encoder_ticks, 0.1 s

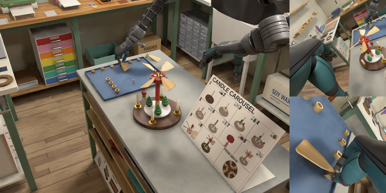R joints -17 67 -29 84 -1 -19 60, 371 -583 39, 0 -29 -96, 100 0 0, 0, tips 15 35 124, 16 55 126, 6 44 73, -10 41 65. L joints 43 103 -48 120 137 -53 -62, 400 344 461, 7 -16 -98, -40 90 -18, 96, tips 15 12 123, 21 -106 124, 4 -106 125, -13 -107 122. Torso joints 686. Base. Camera 1013 968 956, -38 -72 -58, -88 47 -1
1860,2812,1722,3000,2035,1829,2731,0,15,35,124,16,55,126,6,44,73,-10,41,65,2538,3217,1505,3416,3607,1448,1338,96,15,12,123,21,-106,124,4,-106,125,-13,-107,122,686,0,0,2048

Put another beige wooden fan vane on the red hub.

1843,2840,1733,3031,2046,1816,2742,0,16,44,123,17,49,124,6,44,70,-10,41,62,2538,3217,1505,3416,3607,1448,1338,96,15,12,123,21,-106,124,4,-106,125,-13,-107,122,687,0,0,2048
